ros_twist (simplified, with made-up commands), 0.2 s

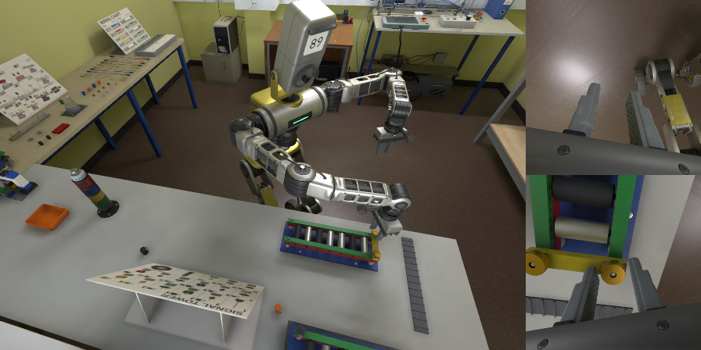R 548 6 869, 0 -1 -100, -89 45 0, 34. L 321 300 926, 0 0 -100, -41 -91 0, 30. Base. Camera 697 -543 1665, -57 35 -74, 56 83 -4

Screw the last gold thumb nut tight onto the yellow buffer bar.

right_twist: {linear: {x: 0.000, y: 0.000, z: 0.000}, angular: {x: 0.00, y: 0.00, z: 0.00}}
right_gripper: {position: 0.039}
left_twist: {linear: {x: 0.000, y: 0.000, z: 0.000}, angular: {x: 0.00, y: 0.00, z: 0.00}}
left_gripper: {position: 0.030}
cmd_vel: {linear: {x: 0.000, y: 0.000}, angular: {z: 0.00}}
